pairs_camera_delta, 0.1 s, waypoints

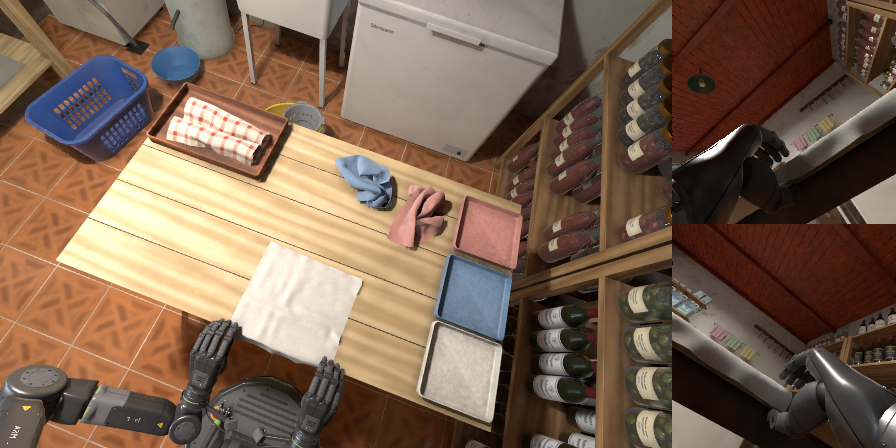R -30 352 790, 30 -69 65, 20 -62 -75, 45, tips 15 17 124, 21 77 125, 4 77 125, -12 78 122, -28 80 110. L -259 267 802, 29 -70 65, -20 62 76, 41, tips 15 -18 124, 21 -74 125, 4 -74 125, -12 -75 122, -27 -77 110. Base. Camera 858, 9 -38 -92

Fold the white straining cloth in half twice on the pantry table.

R: position x=+0 y=+0 z=-1 rotation rx=-0.4 ry=+0.0 rz=+0.0 grip=-1 thumb thumb_x=+0 thumb_y=+0 thumb_z=+0 index index_x=+0 index_y=+0 index_z=+0 middle middle_x=+0 middle_y=+0 middle_z=+0 ring ring_x=+0 ring_y=+0 ring_z=+0 little little_x=+0 little_y=+0 little_z=+0 | L: position x=+1 y=-1 z=-1 rotation rx=-0.3 ry=-0.4 rz=+0.0 grip=-1 thumb thumb_x=+0 thumb_y=-1 thumb_z=+0 ring ring_x=+0 ring_y=+1 ring_z=+0 little little_x=+0 little_y=+0 little_z=+0 | base forward=+1 left=+0 turn_left=+0.0
